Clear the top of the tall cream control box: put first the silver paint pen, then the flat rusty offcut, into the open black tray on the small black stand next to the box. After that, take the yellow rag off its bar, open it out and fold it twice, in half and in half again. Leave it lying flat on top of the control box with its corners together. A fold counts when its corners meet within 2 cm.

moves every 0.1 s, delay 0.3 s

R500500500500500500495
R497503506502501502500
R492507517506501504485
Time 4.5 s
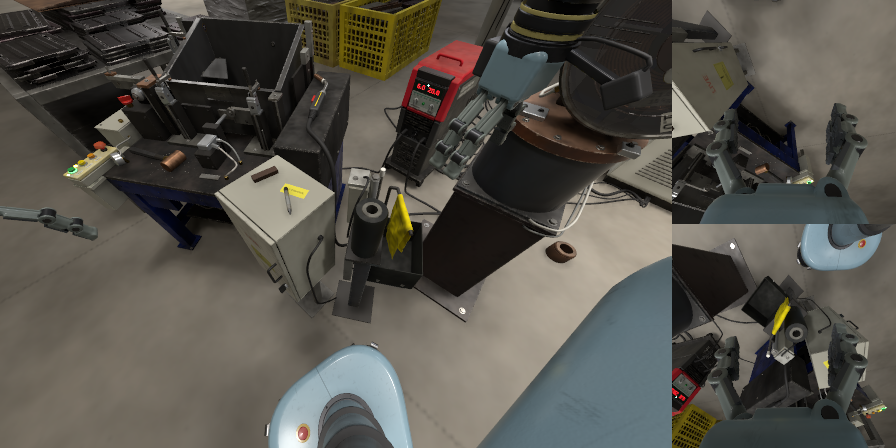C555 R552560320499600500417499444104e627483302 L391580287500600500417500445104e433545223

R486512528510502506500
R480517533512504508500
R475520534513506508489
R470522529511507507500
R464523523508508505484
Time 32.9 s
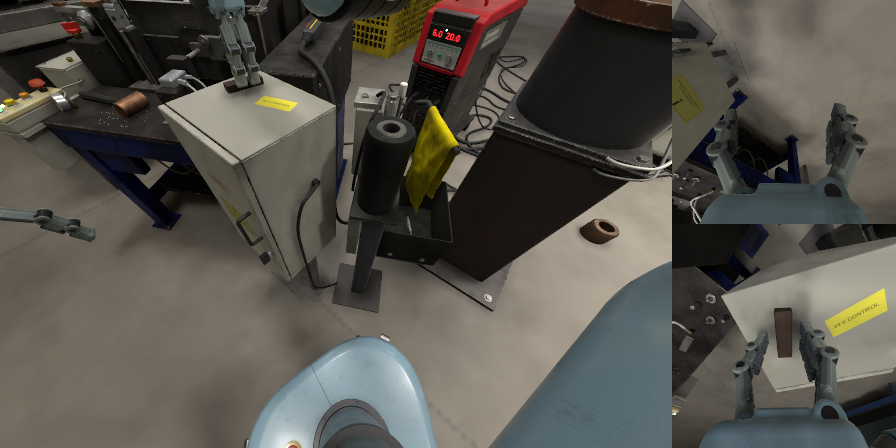C555 R453553372497600495559498419042e505506314 L392579286500600500417500445104e434546222

R500505500
R501505500
R501499499
R501499499
hold
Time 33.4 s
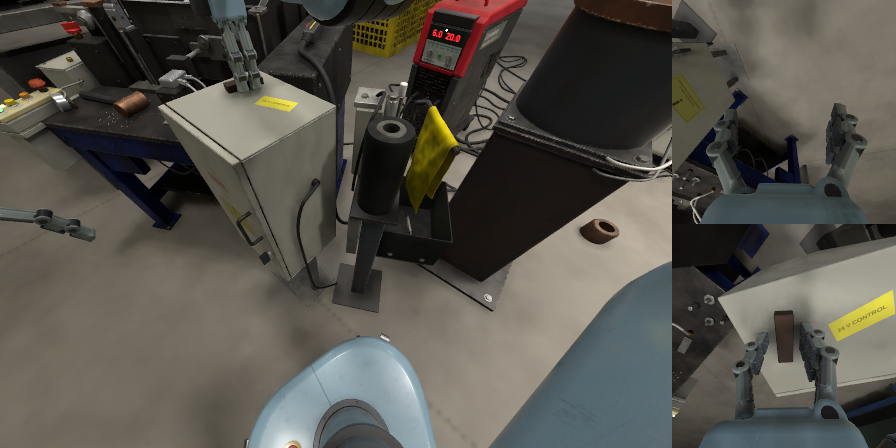C555 R453555373497600496559499419042e505507314 L392579286500600500417500445104e433546222

hold
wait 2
R500502500500500500489
R500503500500500500460
R501503499500500500460
hold
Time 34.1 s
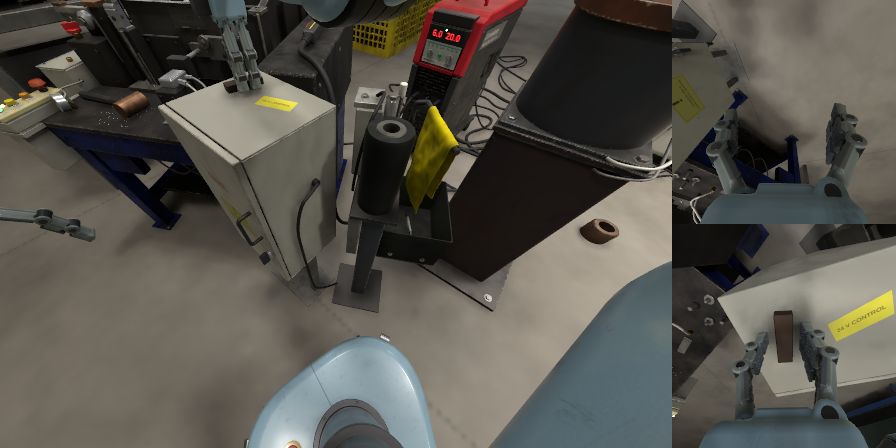C555 R453555372497600495559498419042e505507314 L392579286500600500417500445104e433546222

hold
hold
hold
hold
hold
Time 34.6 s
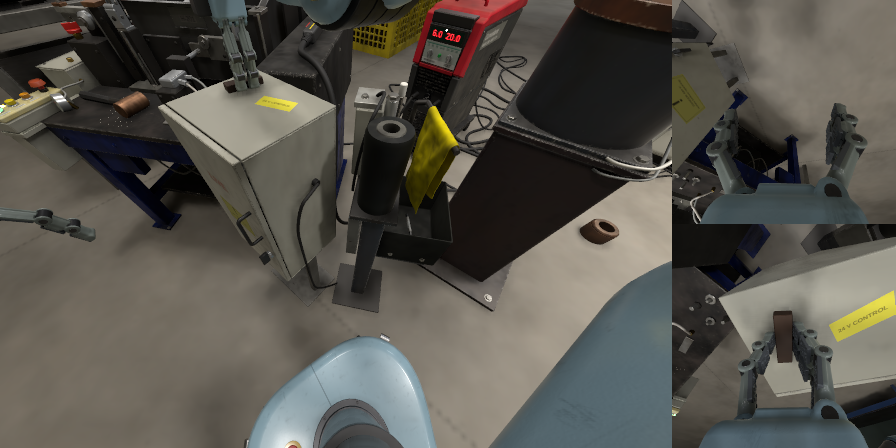C555 R453555373496600496559499419022e505507314 L392579286500600500417500445104e433546222

R502491498
R504480499499501500500
R510476508500507503500
R519482517500512506500
R525491522500515508500
R526494524500516509500
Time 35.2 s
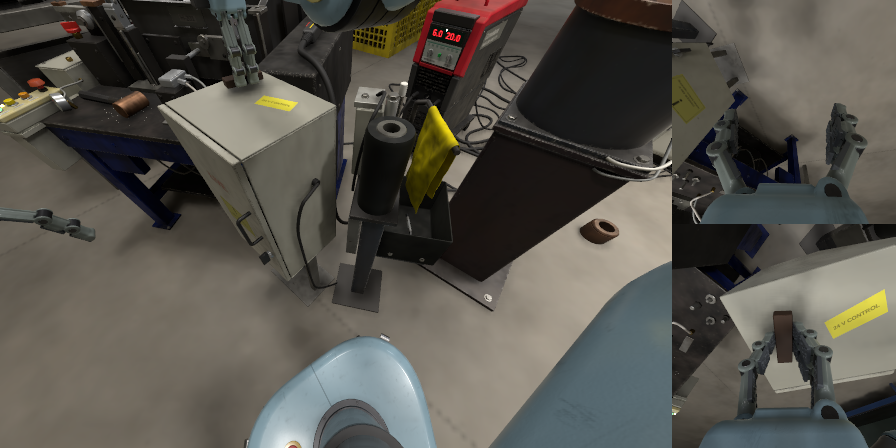C555 R455549374495600496556499417022e506508315 L392579286500600500417500445104e434546222

R526496523500516509500
R527497522501516509500
R529498521501516509500
R530498520501517509500
R531499519501516509500
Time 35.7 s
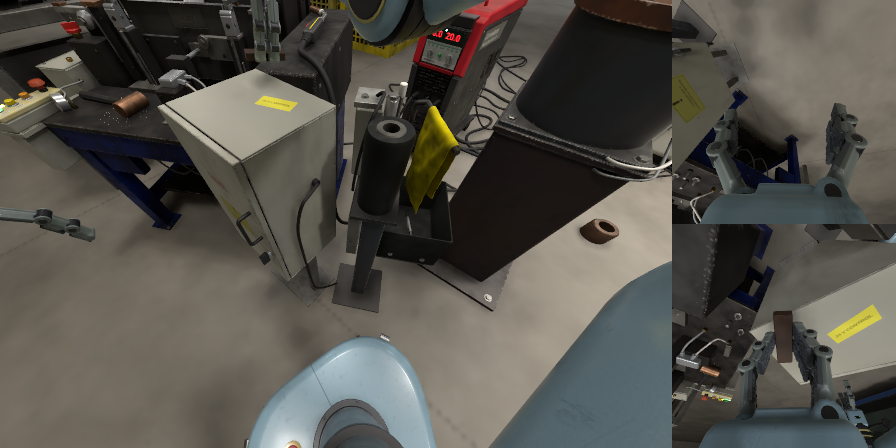C555 R469546386478598500529506404022e520513321 L392579286500600500417500445104e433546222

R531500518501516509500
R532501517500516509500
R534501515500516509500
R536502514501517509500
R537503513501517508500
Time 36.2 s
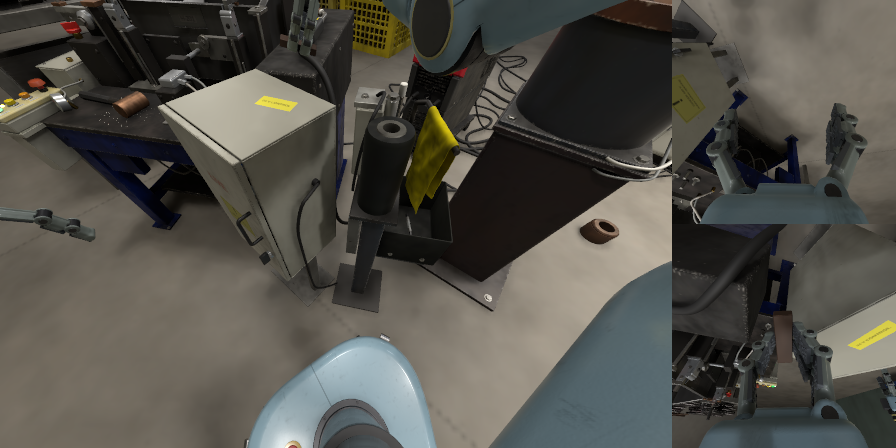C555 R483546395464593509500510400022e539520323 L392579286500600500417500445104e433546222

R537504511501516508500
R538504510500517508500
R541505509500517507500
R543506508500517507500
R544508506500517506500
